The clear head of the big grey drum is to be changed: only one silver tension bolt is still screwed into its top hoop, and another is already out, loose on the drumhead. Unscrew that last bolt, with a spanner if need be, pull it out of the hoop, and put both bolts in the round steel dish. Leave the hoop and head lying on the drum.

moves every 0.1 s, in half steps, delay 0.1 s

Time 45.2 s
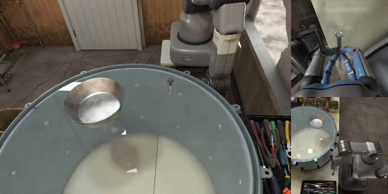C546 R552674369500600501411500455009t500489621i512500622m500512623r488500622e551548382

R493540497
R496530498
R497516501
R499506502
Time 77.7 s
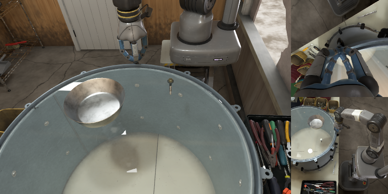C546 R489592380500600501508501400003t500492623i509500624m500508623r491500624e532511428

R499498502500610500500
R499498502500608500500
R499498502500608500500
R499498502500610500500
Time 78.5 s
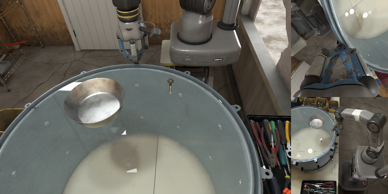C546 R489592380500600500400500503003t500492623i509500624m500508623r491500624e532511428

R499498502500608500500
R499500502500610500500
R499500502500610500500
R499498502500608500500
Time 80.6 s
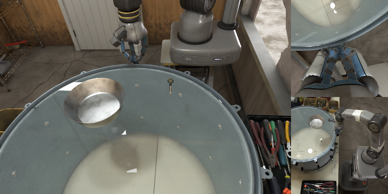C546 R490593381499600500456500590002t500491624i509500623m500506623r490500624e532511428

R499512497501390498500
R499512497501388498500
R499512497501388498500t500501499i499500500m500504501
R502512496501390498500t500502498m500506501
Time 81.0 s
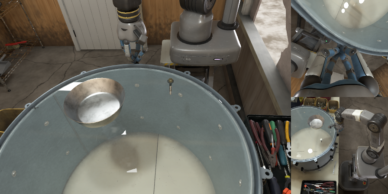C546 R489593381500600500404500528002t500491624i509500623m500506623r490500624e532511428

R502510496501390498500m500508501
R501510498501388498500t500502498m500509502
R500506500500388500500t500502499i498500499m500507503r502500499
R500506500500390500500t500501501i497500499m500499501r505500498
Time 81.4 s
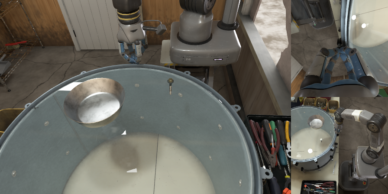C546 R489593380500600500415500447007t500492622i510500624m500512623r489500624e531511427

R498504499500390500500
R498504499501388498500t500498502i498500499m500492499
R498504499501388498500t500498502i497500498m500489498r507500497
R498504499500390500500t500499501i496500498m500489497r509500496
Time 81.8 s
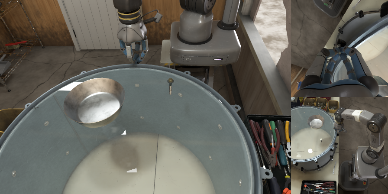C546 R490593380500600500482500402006t500491624i510500624m500511624r489500624e531511427

R500504500500390500500t500502499i495500497m500487495r511500495
R501504503500388500500t500506496i493500496m500488492r511500494
R499504502500388500500t500509494i492500496m500492495r511500494
R499504502502390501500
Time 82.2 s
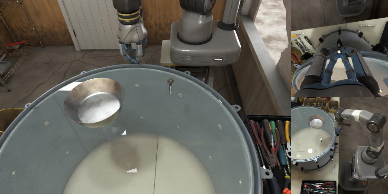C546 R489593380500600500561500420007t500488625i510500623m500508625r491500624e531511427

R499502502502390501500t500504498i498500500m500500499r501500500
R499502502500388500500t500506498i496500500m500499498r499500500
R499504502500388500500t500509497i494500499m500498497r500500499
R499504502500390500500t500511496i493500498m500496496r502500499
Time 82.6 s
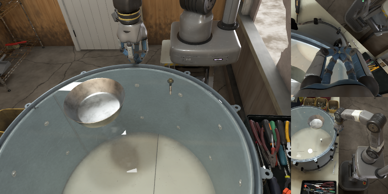C546 R489593380500600500600500492008t500489624i510500624m500510624r491500624e531511427

R500502500500396500500t500513495i492500497m500494496r504500499
R501496498500436500500t500513493i492500496m500492497r506500498
R502490501501484498500
R504490502501540498500
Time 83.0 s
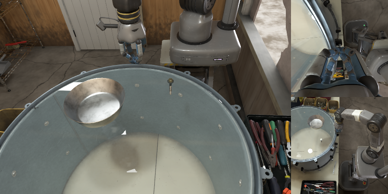C546 R489593380499600500583501556002t500493624i509500624m500509622r490500624e532511428

R502492501500586500500t500496501i500500499m500501502r501500500
R499496502500606500500m500501501
R499498502500610500500
R499498502500610500500r501500499
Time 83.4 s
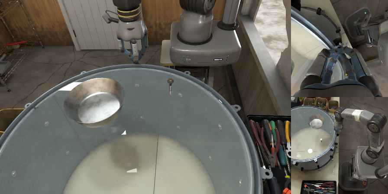C546 R490592380500600500600500507002t500493623i509500624m500508623r490500624e532511428

R499498502500610500500i499500500
R499498502500608500500
R499498502500608500500
R499498502500610500500
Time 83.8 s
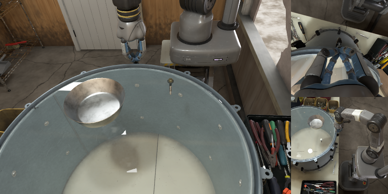C546 R489591380500600500572500431003t500492623i510500624m500508623r491500624e532511428

R499500502500610500500
R499500502500608500500
R499498502500608500500
R499498502500610500500
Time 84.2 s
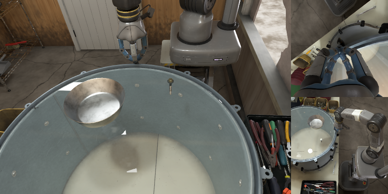C546 R489592380500600501497501400003t500492623i510500624m500508623r491500624e532511428

R501498503500610500500
R501498503498610499500
R499498502498610499500
R499498502500610500500
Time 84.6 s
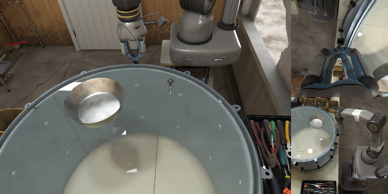C546 R489592380500600500424500435003t500492623i510500624m500508623r491500624e532511428

R499498502500608500500
R499498502500608500500
R499498502500608500500
R499498502500610500500
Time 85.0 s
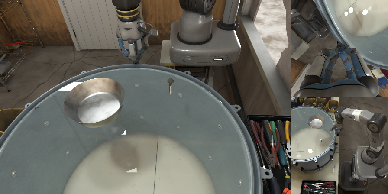C546 R489591380500600500401500513003t500492623i510500624m500508623r491500624e532511428

R500498500500610500500
R502498501500610500500
R501500503500608500500
R499498502500608500500
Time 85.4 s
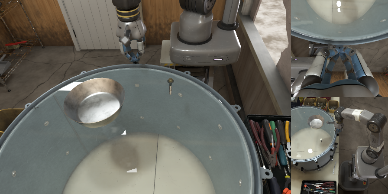C546 R489591380500600500443500582003t500492623i510500624m500508623r491500624e532511428

R499498502500610500500
R499500502500610500500
R499502502500600500500
R499500502500562500500
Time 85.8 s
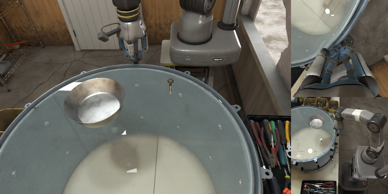C546 R489592380500600500523500597003t500492623i510500624m500508623r491500624e532511428

R499498502500522500500
hold
hold
R499506502
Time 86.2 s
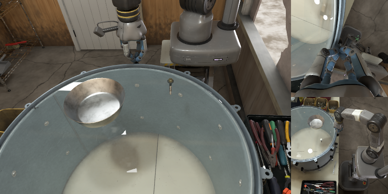C546 R489592380500600500549500587003t500492623i509500624m500508623r491500624e532511428

R501514503500492500500
R499510502500454500500
R500508500500412500500i498500499m500501501r502500499
R500508500500394500500i497500498m500501502r503500499
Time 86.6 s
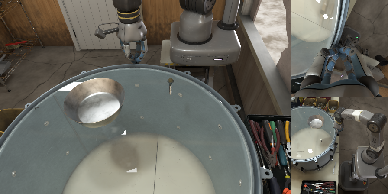C546 R489593380500600500535500594003t500492623i509500624m500508622r490500624e531511427

R500508500500390500500i496500497m500502502r504500498
R500508500500388500500i495500497m500502503r505500498
R498508499500388500500m500503503r506500498
R498508499501390498500i494500498r506500497
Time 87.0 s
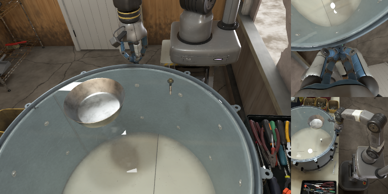C546 R490593380500600500456500590003t500492623i509500623m500508623r491500623e532511428

R498508499501390498500
R498508499500388500500
R500508500500388500500i501500501m500497497r499500500
R500508500501390498500i503500502m500499497
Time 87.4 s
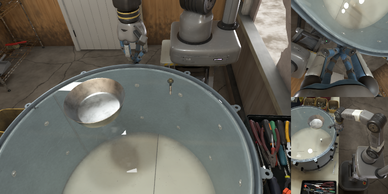C546 R489593380500600500404500528007t500491623i507500622m500511626r492500623e532511428

R500508500501390498500t500501499i504500503r498500501
R500506500500388500500t500502499i504500503m500496496
R500506500500388500500i501500501m500493495r499500502
R498504499500390500500t500503500i498500499m500491496
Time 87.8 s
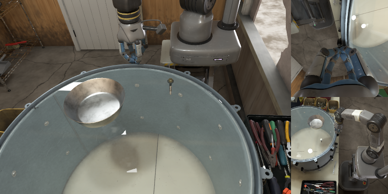C546 R490593380500600500415500448006t500491623i511500625m500511623r490500623e531511427

R498504499500390500500
R497504501500388500500t500502500i497500498m500498502r506500497
R499504502502388501500t500503498i496500497m500497501r509500494
R499504502502390501500t500506496i494500496m500496501r510500494
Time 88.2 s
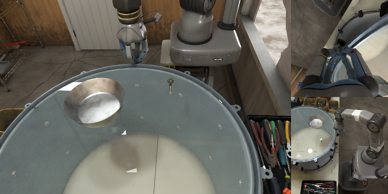C546 R489593380500600500482500402004t500489625i511500625m500507621r488500625e531511427

R499506502501388498500t500508494i493500495m500498502r511500493
R499506502501388498500t500510492i492500494m500501502r511500493
R499508502500388500500t500510493i492500495m500503503r509500496
R499508502500390500500t500498502i500500502m500501498r499500502
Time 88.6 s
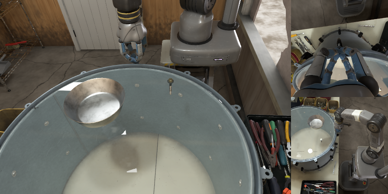C546 R490593380500600500561500421001t500493621i508500622m500508624r493500621e531511427

R499506502500390500500i498500502m500503499r498500503
R497508501502390501500i496500501m500505499r497500503
R497508501502388501500t500498503i498500502m500499499r497500503
R496510500500388500500i500500502r499500500
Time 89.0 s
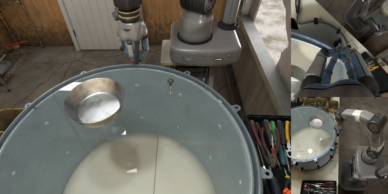C546 R490592380499600500600501491006t500492622i507500623m500511624r491500624e532511428

R496508498501396498500t500497503i502500502r502500498
R496504498501436498500
R496498498500484500500
R496496498500542500500t500499499i502500499
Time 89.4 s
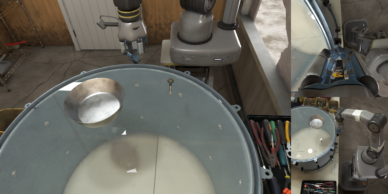C546 R490592380500600500583500556004t500493624i507500624m500510623r491500624e532511428

R500494500498588499500t500501497i503500499
R501494503498606499500i503500499m500499500
R501496503500608500500t500501499i500500499
R499498502500608500500
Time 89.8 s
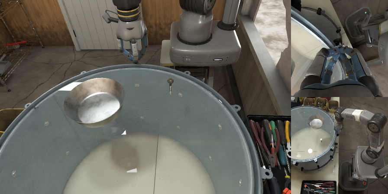C546 R489591380500600500600500507005t500491623i510500624m500509623r491500623e532511428

R499500502500610500500i498500500
R499498502500610500500
R499498502500610500500
R499498502500608500500
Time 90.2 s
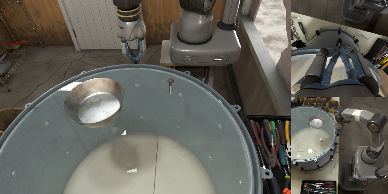C546 R489591380500600500572500431004t500491623i509500623m500509623r491500623e532511428

R499498502500608500500
R500498500498610499500
R499500502498610499500
R499500502500610500500
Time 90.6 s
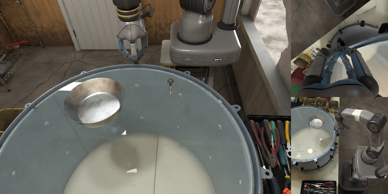C546 R489591380500600500497500400005t500491623i509500624m500509624r491500623e532511428

R499498502500608500500
R499498502500608500500
R499498502498610499500
R501498503498610499500
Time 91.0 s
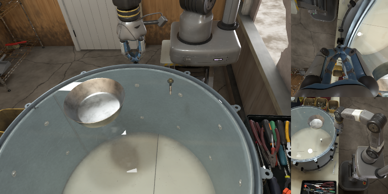C546 R489591380500600500424500435005t500491623i509500624m500509624r491500623e532511428

R501498503500610500500
R499498502500610500500
R499498502500608500500
R499498502500610500500
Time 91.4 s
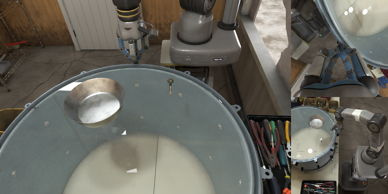C546 R489591380500600500401500513005t500491623i509500624m500509624r491500623e532511428

R499498502500610500500
R499498502498608499500
R499500502500608500500
R501500503500610500500
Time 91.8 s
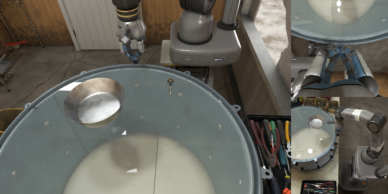C546 R489591380500600500443500582005t500491623i509500624m500509624r491500623e532511428

R502498501500610500500
R499498502500610500500
R499500502500602500500
R499500502500562500500
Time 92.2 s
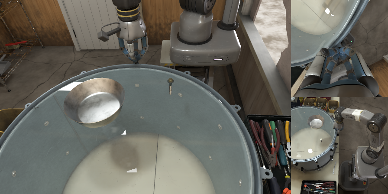C546 R489591380500600500522500597005t500491623i509500624m500509624r491500623e532511428

R500500500500522500500
hold
R499498502
hold
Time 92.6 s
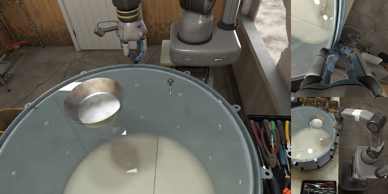C546 R489592380500600500549500587005t500491623i509500624m500509624r491500623e532511428

R499506502
R499514502500492500500
R499510502500454500500
R502508501500412500500i499500500m500499500
R500508500500394500500t500501500r501500500
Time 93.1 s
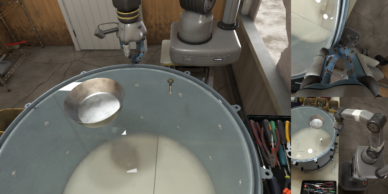C546 R489593380500600500535500594004t500491623i508500623m500509623r491500623e531511427

R500508500500390500500t500501501m500498500r501500501
R500508500500388500500m500497499
R499508502501388498500r502500501
R499508502501390498500t500502499i500500501m500496498r502500500
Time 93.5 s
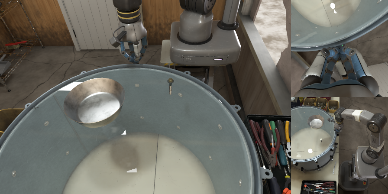C546 R489593380499600500456500590004t500491624i508500623m500509624r491500624e532511428

R500508500500390500500
R500508500500388500500
R500508500501388498500
R498508499501388498500
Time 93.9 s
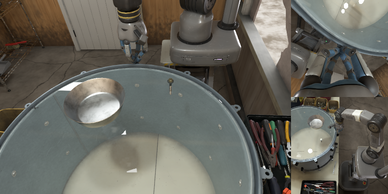C546 R490592380500600499404500528004t500492624i508500623m500509623r492500624e532511428

R498508499500390500500
R500508500500390500500
R500508500502388501500
R498508499502388501500
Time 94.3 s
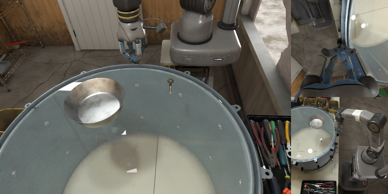C546 R489592380500600500415500448004t500491624i508500624m500509623r492500624e532511428

R498508499501390498500
R500508500501390498500
R501508498500388500500
R501508498500388500500
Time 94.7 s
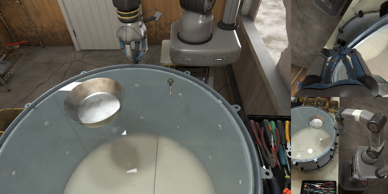C546 R489592380500600500481500402004t500491624i508500624m500508623r492500624e532511428

R500508500500390500500
R501508498502390501500
R501508498502388501500
R500508500501388498500
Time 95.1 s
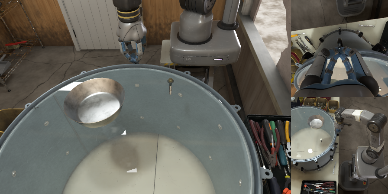C546 R489592380499600500560500420003t500491624i509500624m500508623r492500624e532511428

R500508500501390498500
R500508500500390500500
R500508500500388500500
R500508500500388500500
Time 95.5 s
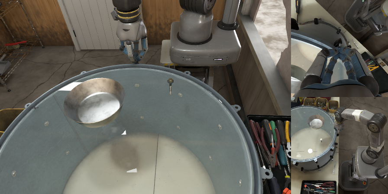C546 R489592380500600500600500491003t500491624i509500624m500508623r492500624e532511428

R500506500502396501500
R500500500500436500500
R500494500501484498500
R500492500500542500500t500500499i499500499m500501500r500500499
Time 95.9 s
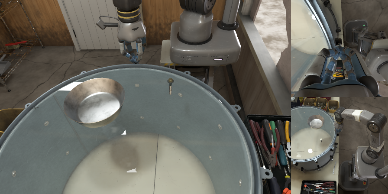C546 R489592380500600500582500557003t500491624i509500624m500508623r492500624e532511428

R499494502500586500500i498500498m500501500
R501496503500604500500i499500499
R501498503500610500500
R499498502500610500500
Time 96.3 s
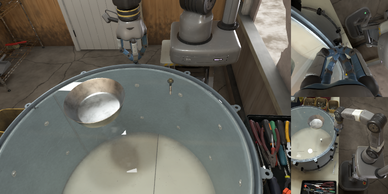C546 R489591380500600500600500507005t500491623i509500623m500509623r491500624e532511428

R499498502500610500500
R499498502500610500500
R499498502500608500500
R499498502500610500500
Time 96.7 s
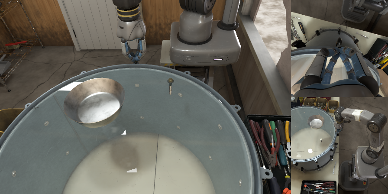C546 R489591380500600500572500431005t500491623i509500623m500509623r491500623e532511428

R499498502500610500500
R499498502500608500500
R499500502498610499500
R499500502498610499500
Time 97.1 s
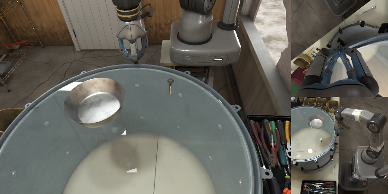C546 R489591380500600501497501400005t500491623i509500623m500509623r491500623e532511428

R499498502500610500500
R499498502500608500500
R502498501500608500500
R501498503500610500500
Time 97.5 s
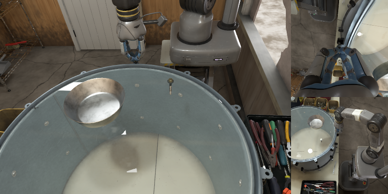C546 R489591380500600500424500435005t500491623i509500623m500509623r491500623e532511428

R499498502500610500500
R499498502500610500500
R499498502500610500500
R499498502500608500500
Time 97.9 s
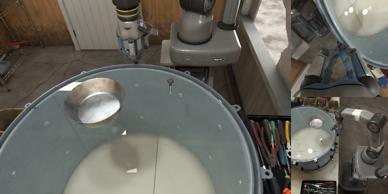C546 R489591380500600500401500513005t500491623i509500623m500509623r491500623e532511428

R499498502500608500500
R499498502499610502500
R499498502499610502500
R501498503500610500500
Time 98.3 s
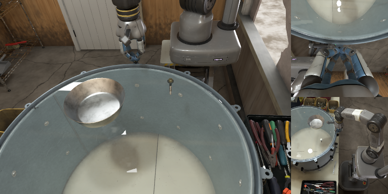C546 R489591380500600500443500582005t500491623i509500623m500509623r491500623e532511428

R501500503500610500500
R500500500500608500500
R500500500500600500500
R499500502500564500500
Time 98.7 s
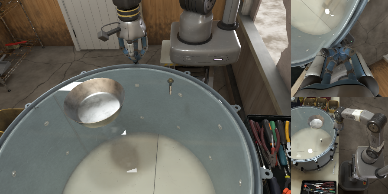C546 R489591380500600500522500597005t500491623i509500623m500509623r491500623e532511428

hold
hold
hold
R499506502
